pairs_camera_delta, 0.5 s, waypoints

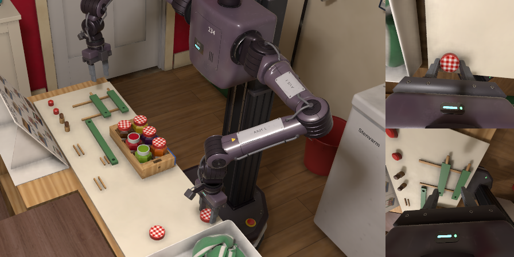R -367 -209 1994, 3 85 52, 61 -43 66, 55. L 48 274 1628, -7 76 64, -55 -57 62, 49. Base. Camera 1280, 7 -77 -64

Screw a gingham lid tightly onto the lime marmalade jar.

R: position x=+0 y=+0 z=+0 | L: position x=-54 y=-70 z=+16 rotation rx=+2.6 ry=-29.3 rz=-24.5 grip=-10 | base forward=+0 left=+0 turn_left=+0.0
